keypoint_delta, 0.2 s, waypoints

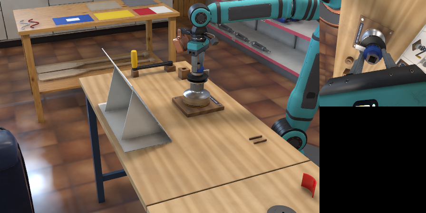R 153 640 1570, 0 100 0, -54 0 -84, 51. Camera 1648, -1 47 88, 100 2 0

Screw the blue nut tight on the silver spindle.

R500500500516499469484500533
